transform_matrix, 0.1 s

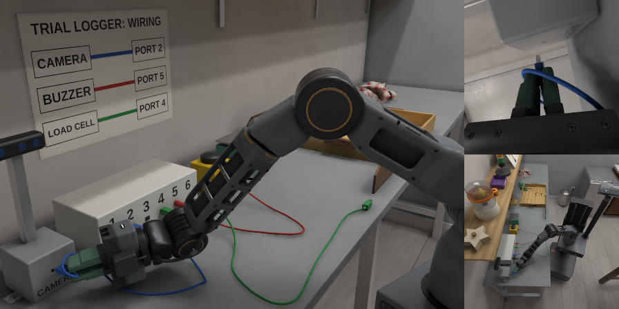R 611 -377 61, 98 -19 -11, -9 9 -99, 9. Base. Camera 752 268 481, -54 -77 -34, -81 58 0
matrix: -0.197 -0.091 0.976 0.611 -0.978 0.091 -0.189 -0.377 -0.071 -0.992 -0.107 0.061; gripper: 0.009
base: 0.000 0.000 0.000

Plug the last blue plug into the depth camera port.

matrix: -0.199 -0.091 0.976 0.612 -0.977 0.093 -0.191 -0.381 -0.073 -0.992 -0.108 0.051; gripper: 0.000
